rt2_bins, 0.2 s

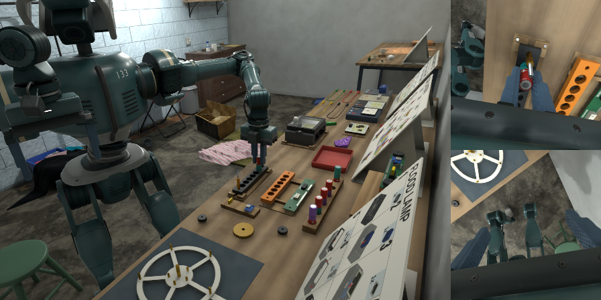R 379 -161 1082, 0 0 -100, 0 -100 0, 110. L 315 391 860, 0 0 -100, 94 34 0, 17. Base. Camera 969 -195 1328, -74 51 -44, 59 80 -6

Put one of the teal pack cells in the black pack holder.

0 128 128 128 128 128 128 0 128 128 128 128 128 128 178 128 128 128
